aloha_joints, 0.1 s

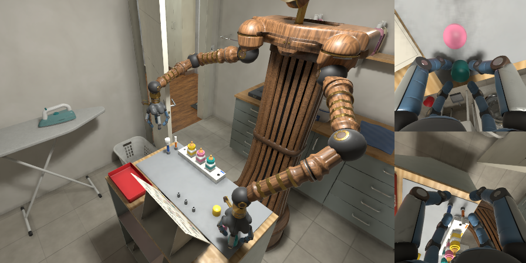R joints 89 73 -102 101 -109 81 39, 539 -597 193, 0 0 -100, -92 40 0, 62, tips 0 -41 179, 41 0 178, 0 41 179, -41 0 179. L joints 35 82 -129 80 -92 50 -107, 705 258 57, 0 0 -100, -91 -42 0, 57, tips 0 38 178, 38 0 178, 0 -38 178, -38 0 178. Torso joints 566. Base. Camera 1236 554 1058, -56 -60 -57, -74 67 2
[0.614, 1.435, -2.254, 1.396, -1.609, 0.874, -1.861, 0.29, 0.000, 0.038, 0.178, 0.038, 0.000, 0.178, 0.000, -0.038, 0.178, -0.038, 0.000, 0.178, 1.547, 1.273, -1.788, 1.754, -1.907, 1.415, 0.677, 0.32, 0.000, -0.041, 0.179, 0.041, 0.000, 0.178, 0.000, 0.041, 0.179, -0.041, 0.000, 0.179, 0.566, 0.000, 0.000, 0.000]

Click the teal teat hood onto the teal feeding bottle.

[0.605, 1.411, -2.262, 1.367, -1.618, 0.861, -1.868, 0.31, 0.000, 0.040, 0.179, 0.039, 0.000, 0.179, 0.000, -0.040, 0.179, -0.039, 0.000, 0.179, 1.547, 1.273, -1.788, 1.754, -1.908, 1.414, 0.677, 0.32, 0.000, -0.041, 0.179, 0.041, 0.000, 0.178, 0.001, 0.041, 0.178, -0.041, 0.001, 0.178, 0.566, 0.000, 0.000, 0.000]
